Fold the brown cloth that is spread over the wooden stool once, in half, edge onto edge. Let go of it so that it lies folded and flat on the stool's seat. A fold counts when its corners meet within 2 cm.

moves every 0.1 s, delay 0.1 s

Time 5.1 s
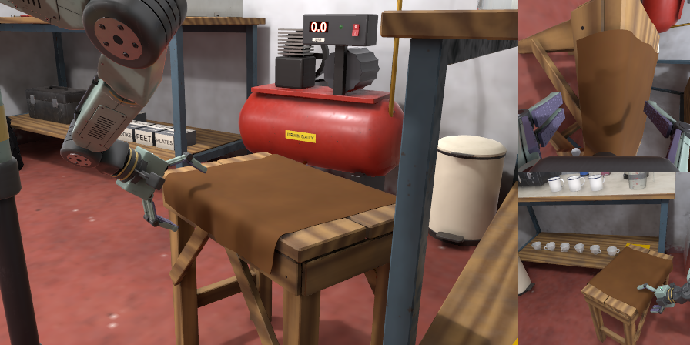C517 R465590490566558547548419534120e465501400

hold
R500500500
hold
R502500501
R505500503
R508500506501500499500
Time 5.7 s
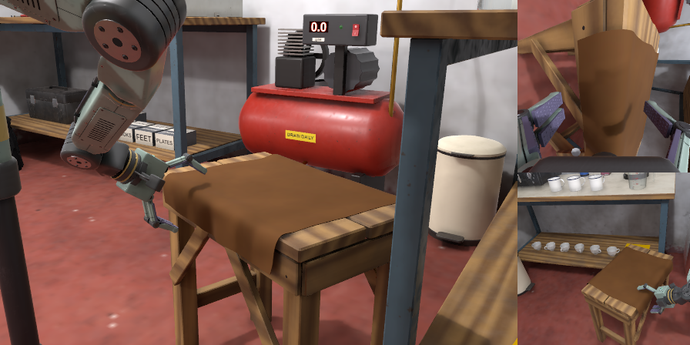C517 R465590490566559547548419534120e465500401

R510499508501500498500
R510498508501500498500
R510496507
R507493505501500499500
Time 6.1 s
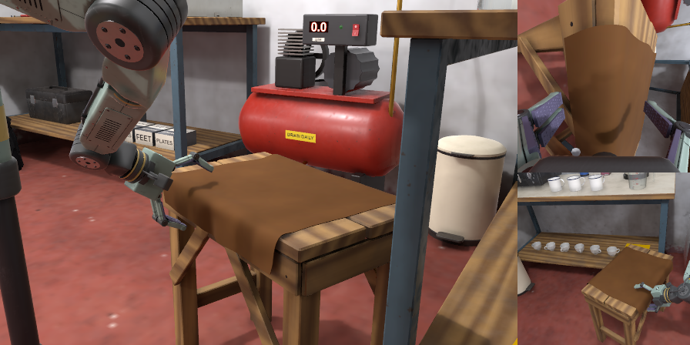C517 R469590493568557547546418533120e465500402

R504490503
R500488501e503490501
R498487499
R495487496
